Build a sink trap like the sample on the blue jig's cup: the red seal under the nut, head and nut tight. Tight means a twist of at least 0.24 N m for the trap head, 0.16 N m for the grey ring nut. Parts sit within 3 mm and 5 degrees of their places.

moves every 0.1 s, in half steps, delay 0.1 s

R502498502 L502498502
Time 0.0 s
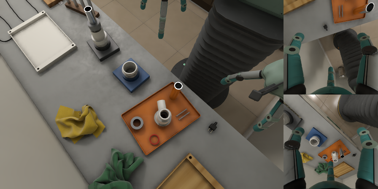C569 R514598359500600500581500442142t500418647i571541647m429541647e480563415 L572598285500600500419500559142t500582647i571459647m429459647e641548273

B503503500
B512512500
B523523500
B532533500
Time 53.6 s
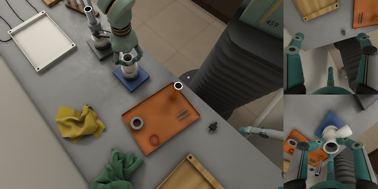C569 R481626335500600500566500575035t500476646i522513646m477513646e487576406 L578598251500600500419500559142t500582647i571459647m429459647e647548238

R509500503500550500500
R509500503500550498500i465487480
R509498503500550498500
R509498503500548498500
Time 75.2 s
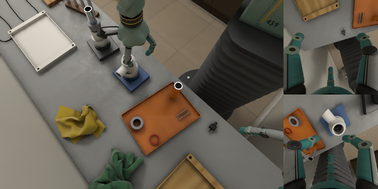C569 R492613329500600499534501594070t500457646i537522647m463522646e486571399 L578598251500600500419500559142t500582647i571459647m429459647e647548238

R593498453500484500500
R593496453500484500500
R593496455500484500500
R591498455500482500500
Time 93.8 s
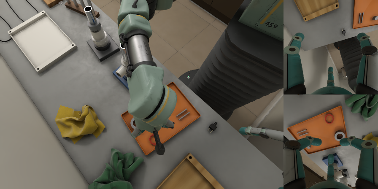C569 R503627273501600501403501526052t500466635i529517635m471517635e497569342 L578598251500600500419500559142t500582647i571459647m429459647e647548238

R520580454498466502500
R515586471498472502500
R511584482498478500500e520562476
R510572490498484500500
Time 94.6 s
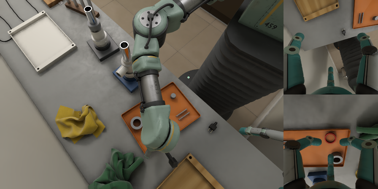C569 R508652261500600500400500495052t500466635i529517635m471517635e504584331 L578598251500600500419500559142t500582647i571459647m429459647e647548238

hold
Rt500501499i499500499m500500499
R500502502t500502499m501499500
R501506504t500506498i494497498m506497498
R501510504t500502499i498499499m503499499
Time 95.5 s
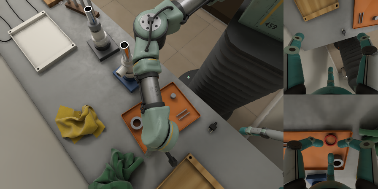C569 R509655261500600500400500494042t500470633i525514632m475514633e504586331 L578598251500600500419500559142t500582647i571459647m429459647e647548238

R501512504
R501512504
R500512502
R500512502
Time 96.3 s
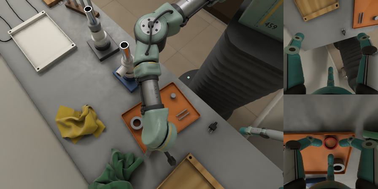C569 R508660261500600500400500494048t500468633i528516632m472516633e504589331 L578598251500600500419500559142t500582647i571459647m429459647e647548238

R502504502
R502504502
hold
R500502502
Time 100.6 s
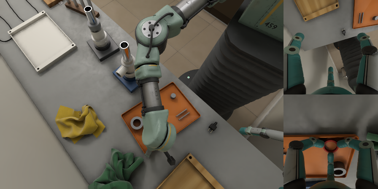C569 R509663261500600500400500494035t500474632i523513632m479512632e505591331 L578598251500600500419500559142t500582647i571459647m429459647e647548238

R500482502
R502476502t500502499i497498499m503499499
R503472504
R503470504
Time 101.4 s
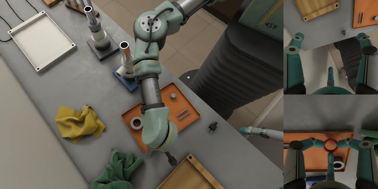C569 R509657261500600500400500494035t500474632i523513632m479512632e504587331 L578598251500600500419500559142t500582647i571459647m429459647e647548238

R500480502
hold
hold
hold
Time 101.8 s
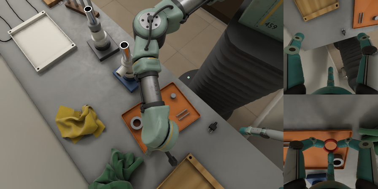C569 R508654261500600500400500494035t500474632i523513632m479512632e503585331 L578598251500600500419500559142t500582647i571459647m429459647e647548238

hold
R501488506
R499476508
R496458511
R495440515
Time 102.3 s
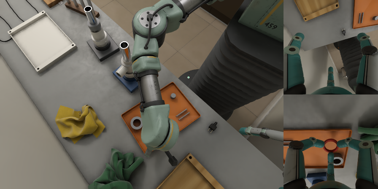C569 R508652261500600500400500494035t500474632i523513632m479512632e503584332 L578598251500600500419500559142t500582647i571459647m429459647e647548238

R495424519
R494414521
R494408525
R493408530
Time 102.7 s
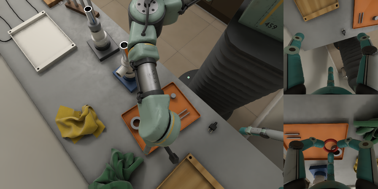C569 R507642263500600499400500494035t500474632i523513632m479512632e501577335 L578598251500600500419500559142t500582647i571459647m429459647e647548238

R493410538
R490418547
R484424558
R477432565
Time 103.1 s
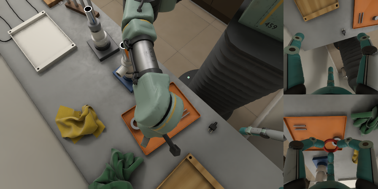C569 R505627270500600499400500494035t500474632i523513632m479512632e498568340 L578598251500600500419500559142t500582647i571459647m429459647e647548238

R474436570i496499498m502499500
R472438570e478472557
R474438568
R474438568
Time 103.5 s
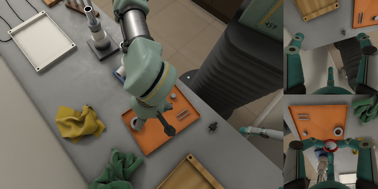C569 R502618279500600499400500494035t500474632i522513632m478512633e494561350 L578598251500600500419500559142t500582647i571459647m429459647e647548238

R474440568
R474440570
R474440570i498498498m503498498
R474442572
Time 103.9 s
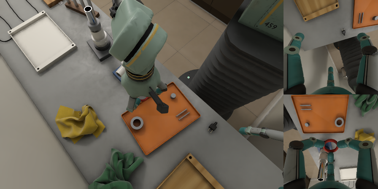C569 R497608290500600499400500494035t500474632i522513632m478512633e491556361 L578598251500600500419500559142t500582647i571459647m429459647e647548238

R475446576
R476454582
R475466586
R473478588
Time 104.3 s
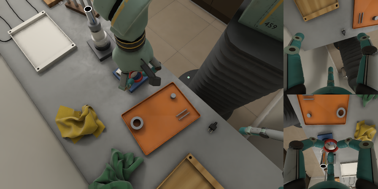C569 R492599304500600499400500494035t500474632i522513631m478512633e489552373 L578598251500600500419500559142t500582647i571459647m429459647e647548238

R472490590
R472496590
R472504590
R474510590502500502500
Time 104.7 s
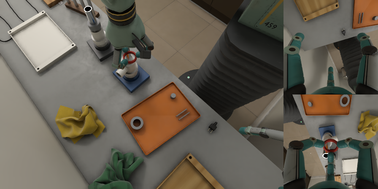C569 R487597319500600499400500494035t500474632i522513631m478512633e488552387 L578598251500600500419500559142t500582647i571459647m429459647e647548238

R475516584
R479518573
R484516556
R489512541
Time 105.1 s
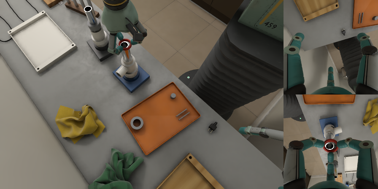C569 R483600332500600500400500494035t500474632i522513631m478512633e489555400 L578598251500600500419500559142t500582647i571459647m429459647e647548238

R496506523i498498500m503498498
hold
hold
hold
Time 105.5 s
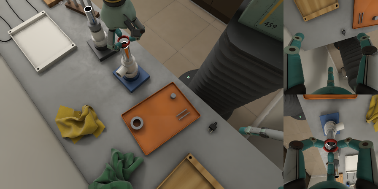C569 R481602336500600500400500494035t500474632i522513632m479512633e489557405 L578598251500600500419500559142t500582647i571459647m429459647e647548238

R502500502502500500500
R500502500504500499500
R500506500506500497500
R500510500508500497500
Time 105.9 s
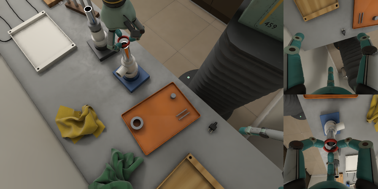C569 R481602336500600501400500494035t500474632i522513632m479512633e489557405 L578598251500600500419500559142t500582647i571459647m429459647e647548238

R502510500508500497500
R502508500508498499500i497498499
Rm503497498
R502500502502500500500i497498498
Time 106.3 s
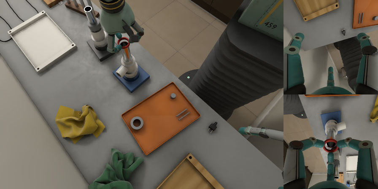C569 R481604336502600506400502493035t500474632i522513632m479512633e489557402 L578598251500600500419500559142t500582647i571459647m429459647e647548238

Rt500503499
hold
hold
hold
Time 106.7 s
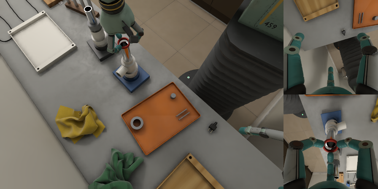C569 R481605336502600506400503494035t500473633i522513632m478512633e489557402 L578598251500600500419500559142t500582647i571459647m429459647e647548238

R504498499
R506498497
R506500497
R504500499
R504502501
R504502501
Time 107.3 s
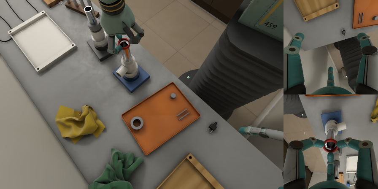C569 R481605336502600506400503494035t500473633i522513632m478512633e488557402 L578598251500600500419500559142t500582647i571459647m429459647e647548238

R504502501
hold
R502500502
R502502502
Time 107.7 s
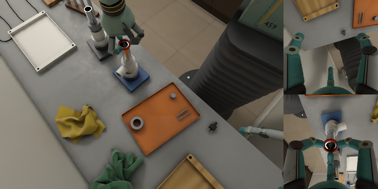C569 R481606336502600506400503494035t500473633i522513632m478512633e488558402 L578598251500600500419500559142t500582647i571459647m429459647e647548238

hold
R504502499
R504502499
R504502499
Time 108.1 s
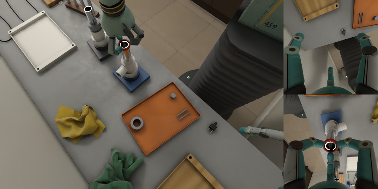C569 R481607336502600506400503494035t500473633i522513632m478512633e488558402 L578598251500600500419500559142t500582647i571459647m429459647e647548238

R504502501
R504502501
R502504502
R502504500
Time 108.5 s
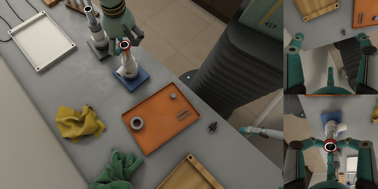C569 R481607336502600506400503494035t500473633i522513632m478512633e488558402 L578598251500600500419500559142t500582647i571459647m429459647e647548238

R502504500
R504502499
hold
hold
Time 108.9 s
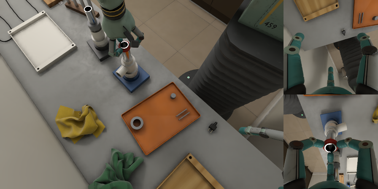C569 R481609336502600506400503494035t500473633i522513632m478512633e488559402 L578598251500600500419500559142t500582647i571459647m429459647e647548238

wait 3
R502500502
R504504501
R504508501
R504510501
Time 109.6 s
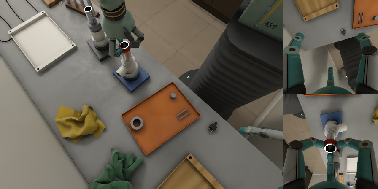C569 R481609336502600506400503494035t500473633i522513632m478512633e488559402 L578598251500600500419500559142t500582647i571459647m429459647e647548238

R504512501
R504512501
R504512501
R502512502
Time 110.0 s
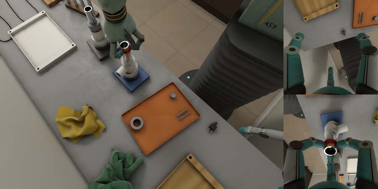C569 R481612336502600506400503494035t500473633i522513632m478512633e488560402 L578598251500600500419500559142t500582647i571459647m429459647e647548238

R502512502
R504512499
R504512499
R504514499
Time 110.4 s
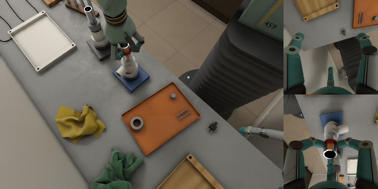C569 R481614336502600506400503494035t500473633i522513632m478512633e488562402 L578598251500600500419500559142t500582647i571459647m429459647e647548238

R504512501
R504512501
R504512501
R504512501
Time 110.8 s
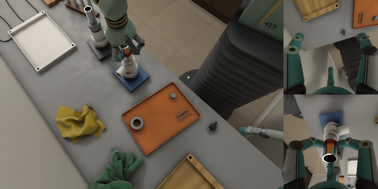C569 R481617336502600506400503494035t500473633i522513632m478512633e488563402 L578598251500600500419500559142t500582647i571459647m429459647e647548238

R504512501
R504510501
R502510502
R502512502
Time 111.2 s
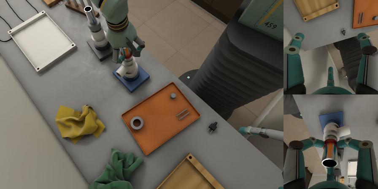C569 R482619336502600506400503494035t500473633i522513632m478512633e487564403 L578598251500600500419500559142t500582647i571459647m429459647e647548238

R502512502
R502514502i498499500
R502512502i499499500m503498498
R502508502
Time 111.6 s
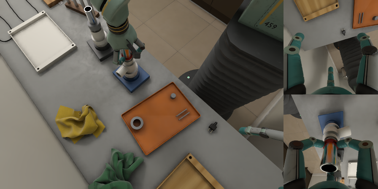C569 R482621336502600506400503494035t500473633i522513632m478512633e487565403 L578598251500600500419500559142t500582647i571459647m429459647e647548238

R502506502i498499499
R502504502
R504504501
R504504501
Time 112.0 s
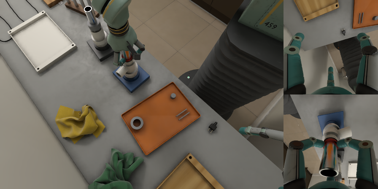C569 R482623336502600506400503494035t500474633i523512632m479512633e487566403 L578598251500600500419500559142t500582647i571459647m429459647e647548238

R504504501i497499499m503498498
R502504502
hold
R502496502t500503498m504498498
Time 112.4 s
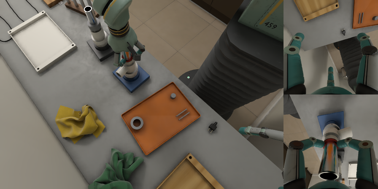C569 R482624336502600506400503494035t500474633i523513632m479512633e487566403 L578598251500600500419500559142t500582647i571459647m429459647e647548238

hold
Ri496498499
hold
hold
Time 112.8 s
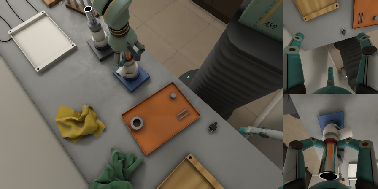C569 R482624336502600506400503494035t500474632i523513632m479512632e487566403 L578598251500600500419500559142t500582647i571459647m429459647e647548238

hold
hold
Rt500500502i499500502m501499502
Rt500489510i512508512m487507512
Rt500466516i532519516m467519516
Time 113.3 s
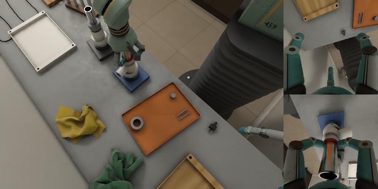C569 R482624336502600506400503494035t500473633i523512633m479512633e487566403 L578598251500600500419500559142t500582647i571459647m429459647e647548238

Rt500452511i540523511m459524511
Rt500463504i534520502m465521502
Rt500480499m480512498
Rt500490498i510506498m490506498
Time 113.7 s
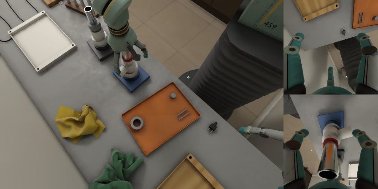C569 R481624336502600506400503494133t500425648i565538648m435537648e487566403 L578598251500600500419500559142t500582647i571459647m429459647e647548238

Ri504502499
Rt500499499i499499499m501500499
R502490500t500514500i490494500m509495500
R502480500500498500500i490494500m510494500
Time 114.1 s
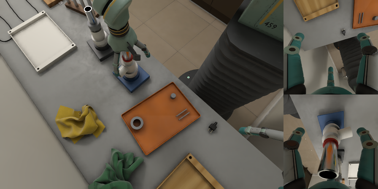C569 R482624336502600506400503494142t500420647i569540647m431540647e487566403 L578598251500600500419500559142t500582647i571459647m429459647e647548238

R502460500i490494500m510494500
R502440500500496500500t500505500i490494500m509495500
R502420498498494500500t500504500i490494500m509495500
R502406500t500504500i490494500m510495500
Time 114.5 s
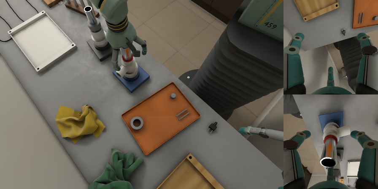C569 R481618336502600506400503492113t500435647i555532647m444532647e487564403 L578598251500600500419500559142t500582647i571459647m429459647e647548238

R502398500498494500500t500506500i490494500m510494500
R502394502500494502500t500507500i490494500m510494500
R505404485500490502500t500508500i490494500m510494500
R511420459500486502500t500508500i491495500m510494500
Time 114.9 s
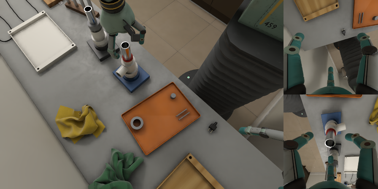C569 R481602336502600505401502489089t500442647i543525647m456525647e489557402 L578598251500600500419500559142t500582647i571459647m429459647e647548238

R516444432498482500500t500508500i496498500m504498500
R519468413498480500500t500508500i497498500m504498500
R519490405498478500500t500510500
R521508403498478500500t500502499i494497499m506496499
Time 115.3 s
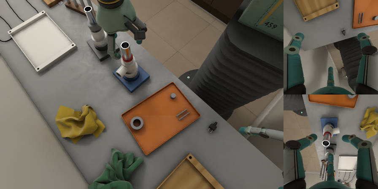C569 R483593325501600505402502479072t500452647i537521647m463522647e489550393 L578598251500600500419500559142t500582647i571459647m429459647e647548238

R520528411498480500500t500501500i499500500m501499500
R520548421498482500500t500503499i498499499m502499499
R518564430498484500500t500508499i495497499m505497499
R516572434496484501500t500503500i502501500m499501500
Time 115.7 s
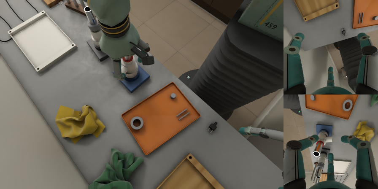C569 R485599310500600504405502468064t500457646i534519646m466519646e490549379 L578598251500600500419500559142t500582647i571459647m429459647e647548238

R515576434496484501500
R514578432496486501500i504502501
R516578432498486500500
R518578434498486500500
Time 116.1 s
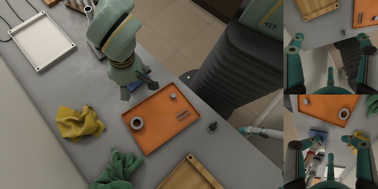C569 R487610301500600503408501461065t500459647i535520646m466520646e489556369 L578598251500600500419500559142t500582647i571459647m429459647e647548238

R516578434498484500500
R515578434496484501500
R513578435496484501500
R513580437496486501500
